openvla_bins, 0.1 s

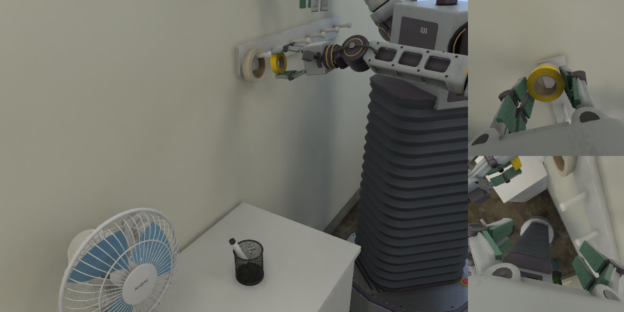R 250 -464 1173, 7 89 45, -12 -44 89, 112. L 144 -278 1100, -77 -7 64, -21 -91 -35, 59. Camera 779, -7 -89 -45

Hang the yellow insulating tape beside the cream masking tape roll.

128 128 128 128 128 128 255 127 124 127 130 127 130 113
